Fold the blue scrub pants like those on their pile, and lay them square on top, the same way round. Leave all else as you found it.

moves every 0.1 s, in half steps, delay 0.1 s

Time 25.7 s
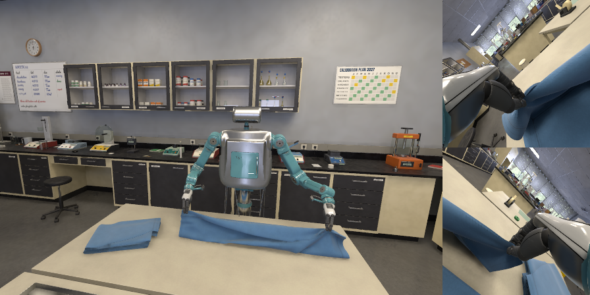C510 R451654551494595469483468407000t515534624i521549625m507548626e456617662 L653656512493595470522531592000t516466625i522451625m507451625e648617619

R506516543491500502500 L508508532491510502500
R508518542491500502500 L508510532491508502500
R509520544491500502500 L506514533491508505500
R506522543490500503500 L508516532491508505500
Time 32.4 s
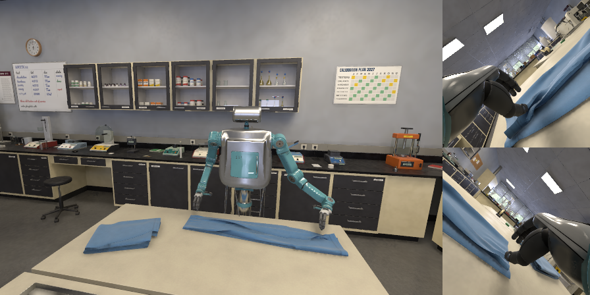C510 R460675603489577437487436425032t515523624i521570625m504570625e482604698 L662674546468577444539564566031t515477624i521430625m504430625e645618627

R504476518 L508476514
R504480515 L507478512
R501482512 L506482511
R501490507 L505490506
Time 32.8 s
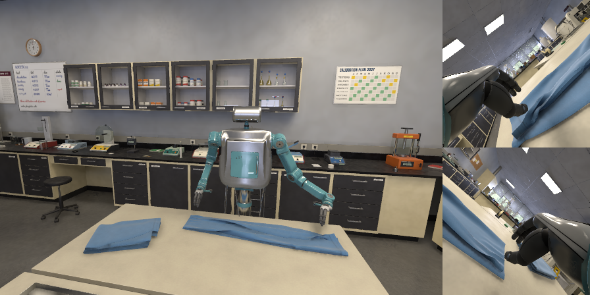C510 R461669607489576437487436425032t515523624i521570625m504570625e483598703 L664669549468577444539564566031t515477624i521430625m504430625e645618633

hold
hold
hold
L478500497504498499500t500504500i500496500m500496500
L457500493510496497500
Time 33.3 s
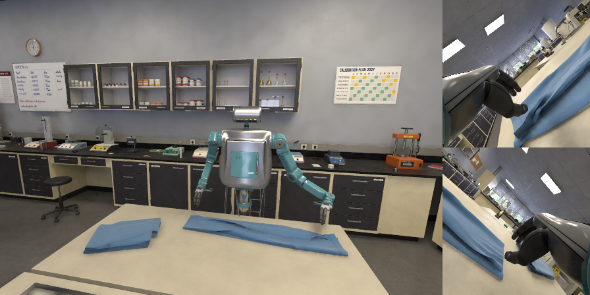C510 R461669607489576436487435425032t515523624i521570625m504570625e483598704 L664668549468577444539564566031t515477624i521430625m504430625e644618634

L441500493512496496500m500496500
L437498491513494494500
L431500490515494493500
L430500489515494493500
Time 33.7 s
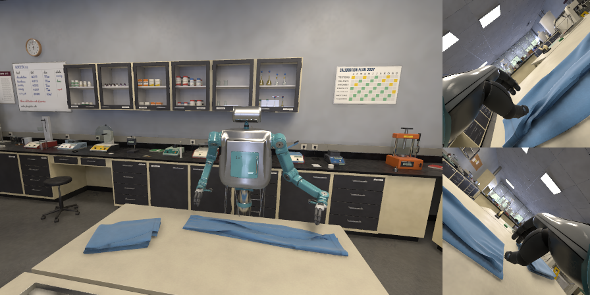C510 R461669607489576436487435425032t515523624i521570625m504570625e483598704 L653668548472582450538557573039t515480624i521426625m504426625e639619640

L427502489518494494500
L426504490519492492500
L424504488519492492500
L427504489519492492500e489500511
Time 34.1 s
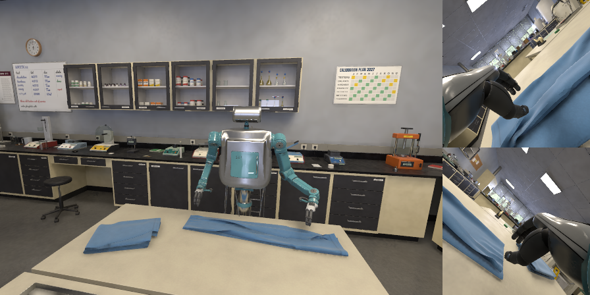C510 R461669607489576436487435425032t515523624i521570625m504570625e483598704 L636669546480590462537543582039t515481624i521426625m504426625e633619647

L430506489519492492500e496502501
L433508489521492491500e495504494
L440508489521492491500e483512485
L446508489521490491500e471516477
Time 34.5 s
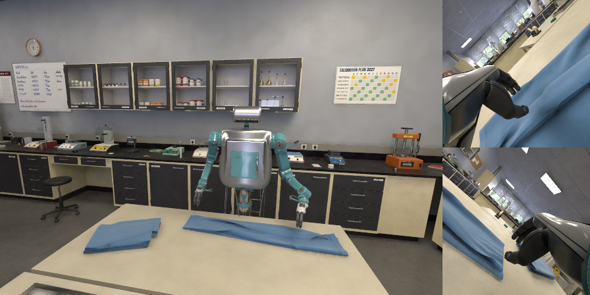C510 R461669607489576436487435425032t515523624i521570625m504570625e483598704 L622671544488596475535528590039t515481624i521426625m504426625e631620646

L451510490523490490500e469518474
L460510491523490490500e475516469
L469512494524490491500e484512467
L475512494521492491500e492510468
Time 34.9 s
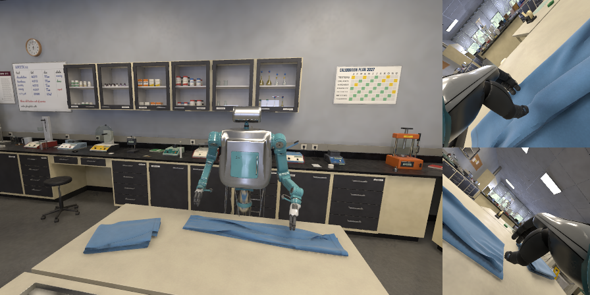C510 R461669607489576436487435425032t515523624i521570625m504570625e483598704 L613673543496599490529511595039t515481624i521426625m504426625e626624640

L483514495515494493500e499506473
L490516497509496495500e504502482
L493520498e507500489
L494526499e511500494
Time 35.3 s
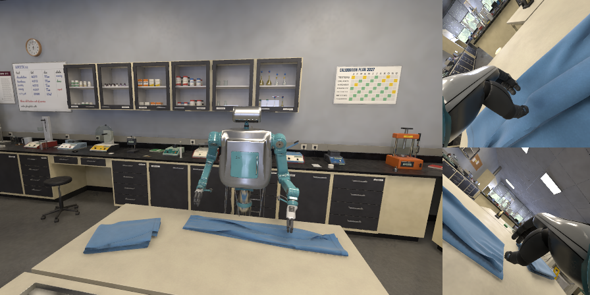C510 R461669607489576436487435425032t515523624i521570625m504570625e483598704 L609676542500600500525500597039t515481624i521426625m504426625e626624636

L496528501e512498496
L496528501e509498495
L497528500
L499526498
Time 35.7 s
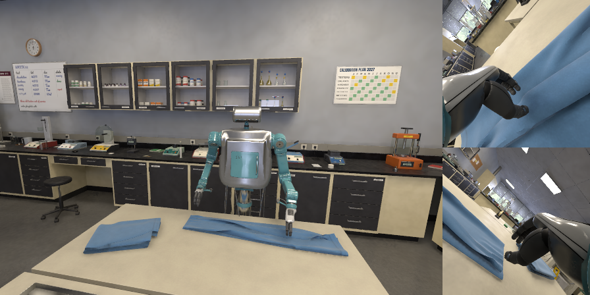C510 R461669607489576436487435425032t515523624i521570625m504570625e483598704 L609681542501600500525500597039t515481624i521426625m504426625e628624635

L500522500
L500520500
L500512500
hold
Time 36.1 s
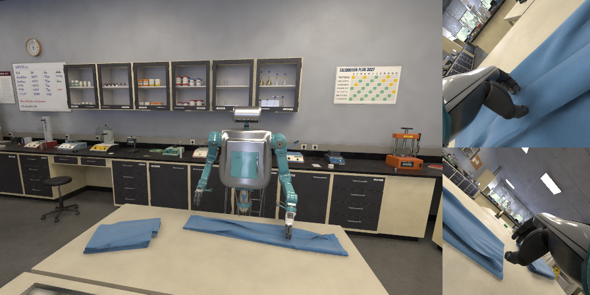C510 R461669607489576436487435425032t515523624i521570625m504570625e483598704 L608686542500600500525500597039t515480624i521426625m504426625e627624634

hold
L500502500t500496500i500503500m500504500
L500504500t500494500i500504500m500505500
L500504503i500504500m500505500
L501502504t500495500i500504500m500505500
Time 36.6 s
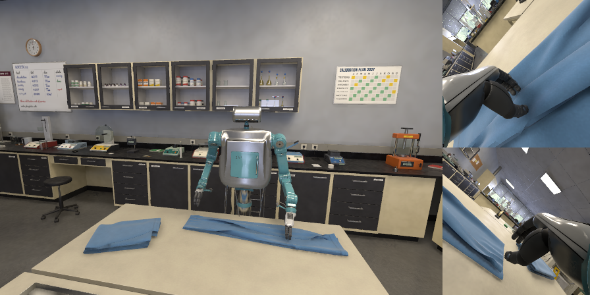C510 R461669607489576436487435425032t515523624i521570625m504570625e483598704 L608687542501600500525500597035t515478624i521428625m504429625e627624634

L501502504t500496500i500504500m500505500
L501502504t500496500i500504500m500505500
L501502504t500495500i500504500m500505500
L501502504t500495500i500505500m500505500
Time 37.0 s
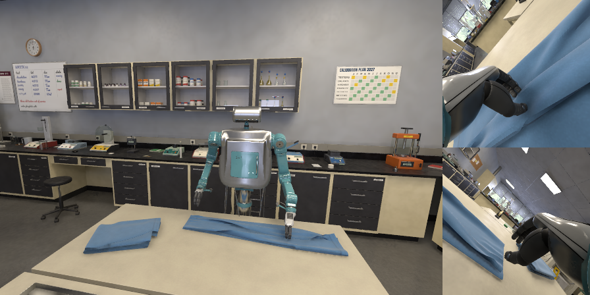C510 R461669607489576436487435425032t515523624i521570625m504570625e483598704 L608687543501600500526500597025t515474624i521433625m504435626e627624635

L501502504t501495500i500505500m500506500
L504504505t501495500i500505500m500506500
L504504505t501494500i500505500m500506500
L501502504t500494500i500505500m500506500
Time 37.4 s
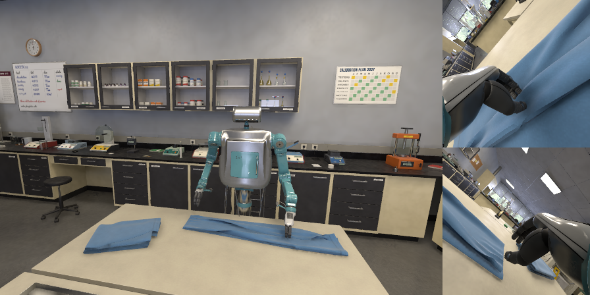C510 R461669607489576436487435425032t515523624i521570625m504570625e483598704 L609687544501600500526500597015t515470625i521438625m504441626e628624636

L501502504t500494500i500506500m500506500
L501504504t500493500i500506500m500506500
L504504505t501492499i500506499m500507499
L502504506t501491499i500507499m500507499
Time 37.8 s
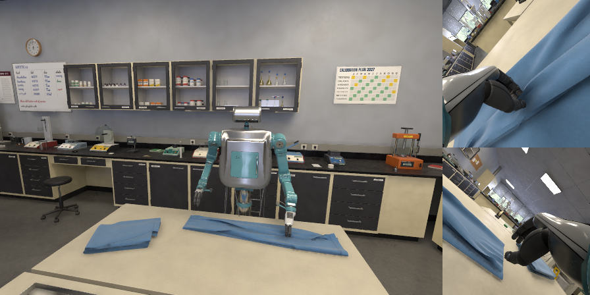C510 R461669607489576436487435425032t515523624i521570625m504570625e483598704 L609687544501600500526500597007t514467625i521443626m504446626e628624637

Lt501491499i500507499
Lt500496499m500503499
Lt501489497i499506498m500506497
Lt502477492i498513495m501510495
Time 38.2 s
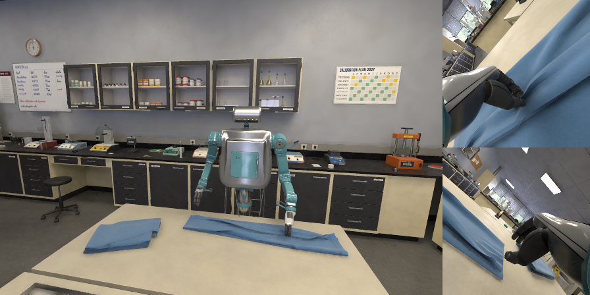C510 R461669607489576436487435425032t515523624i521570625m504570625e483598704 L609687545500600499526500597002t515464626i522446626m504449627e628624637

Lt504467486i498519491m501513493
Lt504466485i498521490m502514493
hold
hold
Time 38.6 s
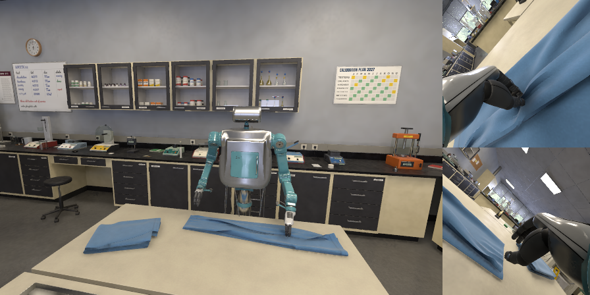C510 R461669607489576436487435425032t515523624i521570625m504570625e483598704 L609687545500600500526500597000t514462625i520447626m503450627e628624637

hold
hold
L504496505498500501500
L503490508497500502500
L503484510494498502500
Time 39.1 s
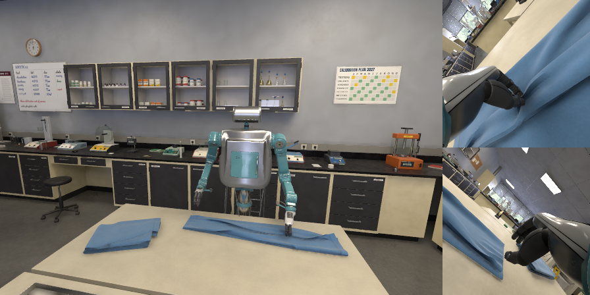C510 R461669607489576436487435425032t515523624i521570625m504570625e483598704 L609686545500600499526501597000t515462626i520447626m502451626e628624638

L501478512493498501500
L501476514491498502500
L502478516491498502500
L504482518491498502500
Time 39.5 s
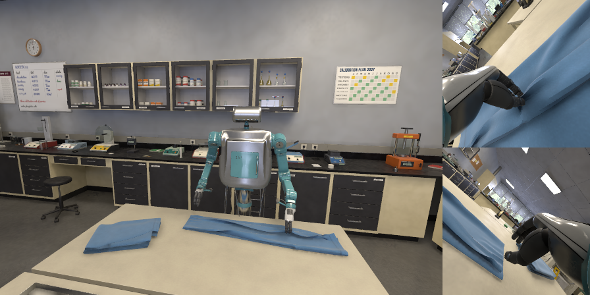C510 R461669607489576436487435425032t515523624i521570625m504570625e483598704 L610682548499600494524507597000t514462626i520447626m502452626e629622644

L505486519490498503500e516484530
L505490522487498503500e523480535
L505492529485498504500e519476541
L505492532482498504500t504467485
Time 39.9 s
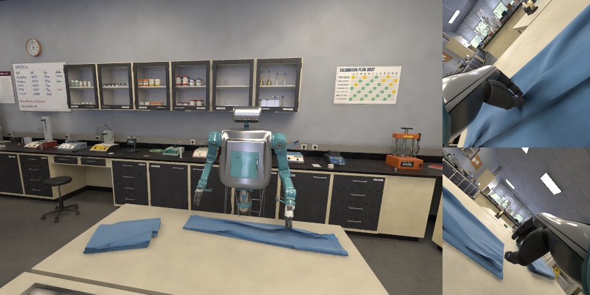C510 R461669607489576436487435425032t515523624i521570625m504570625e483598704 L610679551497599487523514596000t514462625i520447626m502452626e631619650

L507494535481498505500
L507496535481498505500
L507498535482498504500
L506502533482498504500
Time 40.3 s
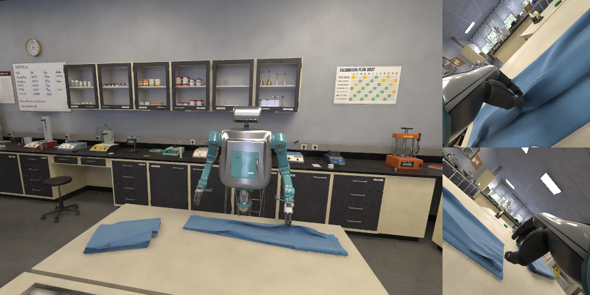C510 R461669607489576436487435425032t515523624i521570625m504570625e483598704 L612678558495596474521527594000t514462625i520447626m502452626e633613659

L505504532481498505500
L507508528481498505500
L505512526482498504500
L506516523484498502500
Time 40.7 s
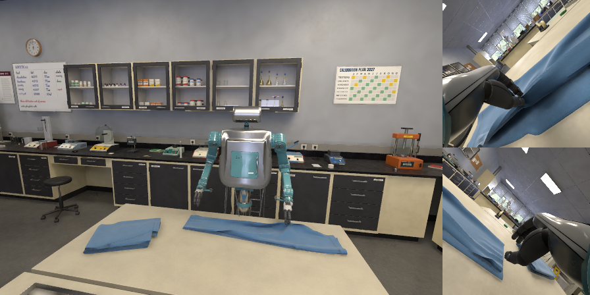C510 R461669607489576436487435425032t515523624i521570625m504570625e483598704 L613678564492592461518540590000t514462625i520447626m502452626e635609665

L505516522484498502500
L505518519485498504500
L504518518487498503500
L504518515488498501500
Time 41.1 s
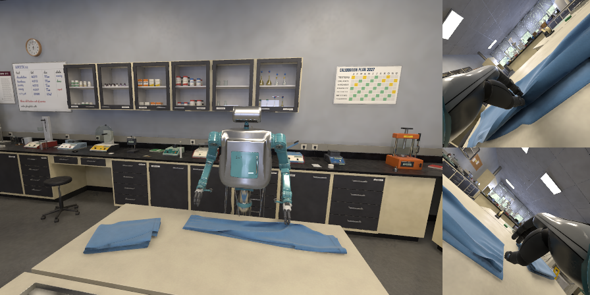C510 R461669607489576436487435425032t515523624i521570625m504570625e483598704 L614682568491586449516551584000t514462625i520447626m502451627e636607666

L503516513491500502500
L502510509494500502500
hold
L500500500
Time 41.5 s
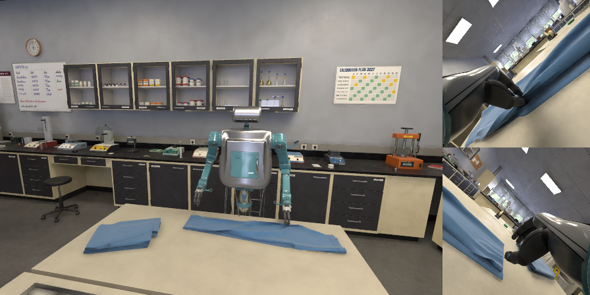C510 R461669607489576436487435425032t515523624i521570625m504570625e483598704 L614684571490582444515557581000t514462625i520447626m502451627e636608665

hold
hold
L499500496502500499500
L499502493503500498500
L500502490504500499500
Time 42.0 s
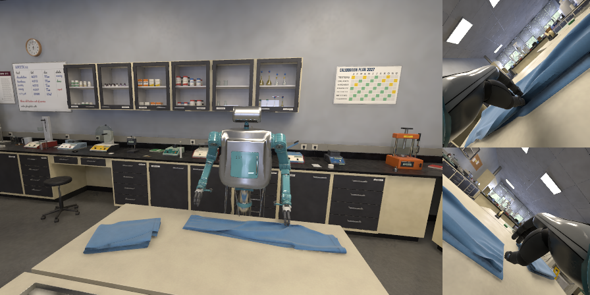C510 R461669607489576436487435425032t515523624i521570625m504570625e483598704 L614684570490583445515556581000t514462625i520447626m502451627e636608665

L500502487507500499500
L500502484507500499500
L500502484506500498500
L500502484506500498500
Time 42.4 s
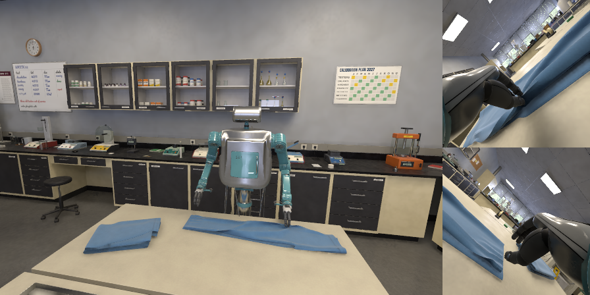C510 R461669607489576436487435425032t515523624i521570625m504570625e483598704 L614685567491585449515552584000t514462625i520447626m502452626e635609664

L499504486504500499500
L500504487504500499500
L501502492504500499500
L501502494
